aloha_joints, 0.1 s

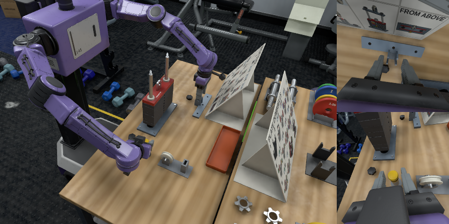R joints 93 37 44 52 27 -92 -91, 580 -239 821, -15 81 -57, 98 18 0, 42. L joints 96 10 50 40 -30 -84 -134, 667 175 815, 0 0 -100, -1 -100 0, 46. Torso joints 689. Base. Camera 923 -804 1631, -29 66 -69, 90 44 5
[1.678, 0.174, 0.868, 0.703, -0.526, -1.465, -2.346, 0.49, 1.631, 0.648, 0.773, 0.904, 0.473, -1.614, -1.593, 0.44, 0.689, 0.000, 0.000, 0.000]

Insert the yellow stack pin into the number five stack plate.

[1.679, 0.174, 0.868, 0.704, -0.526, -1.465, -2.346, 0.49, 1.632, 0.648, 0.773, 0.904, 0.473, -1.616, -1.592, 0.02, 0.689, 0.000, 0.000, 0.000]
